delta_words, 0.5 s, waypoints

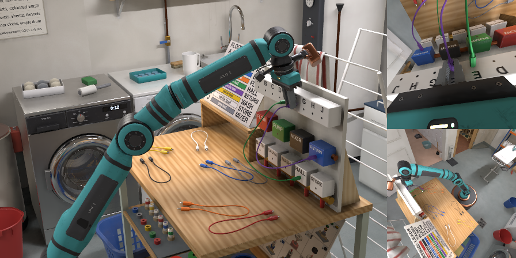R 302 592 1687, 22 97 10, -41 0 91, 13. Camera 932, -2 37 93, 100 4 0

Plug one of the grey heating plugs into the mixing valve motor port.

R left 1 up 4 tipright 1 open 16
